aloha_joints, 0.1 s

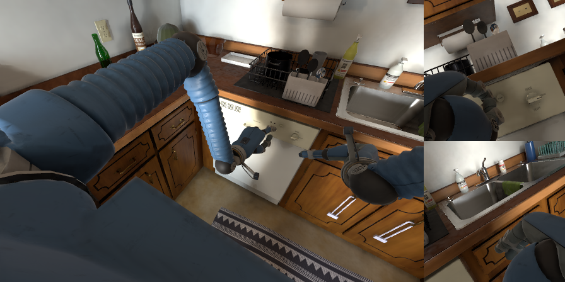R joints 122 6 27 122 26 61 35, 705 -80 922, 53 54 -66, 68 -73 -5, 154, tips 26 -17 196, 37 167 199, 7 168 200, -22 168 194. L joints 95 12 18 101 -12 79 -9, 770 167 760, 64 -20 -74, -76 -7 -65, 0, tips 56 -124 151, 50 -175 193, 10 -65 103, -19 -60 95. Torso joints 258. Camera 89 45 1429, 60 39 -70, 54 -84 0
[1.666, 0.205, 0.312, 1.766, -0.208, 1.387, -0.150, 0.00, 0.056, -0.124, 0.151, 0.050, -0.175, 0.193, 0.010, -0.065, 0.103, -0.019, -0.060, 0.095, 2.134, 0.099, 0.464, 2.138, 0.449, 1.073, 0.619, 1.00, 0.026, -0.017, 0.196, 0.037, 0.167, 0.199, 0.007, 0.168, 0.200, -0.022, 0.168, 0.194, 0.258]

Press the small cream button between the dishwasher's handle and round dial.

[1.652, 0.175, 0.333, 1.706, -0.178, 1.347, -0.159, 0.00, 0.056, -0.124, 0.151, 0.050, -0.175, 0.193, 0.009, -0.064, 0.104, -0.019, -0.060, 0.095, 2.134, 0.099, 0.463, 2.138, 0.447, 1.073, 0.619, 1.00, 0.026, -0.017, 0.196, 0.037, 0.167, 0.199, 0.007, 0.168, 0.200, -0.022, 0.168, 0.194, 0.258]
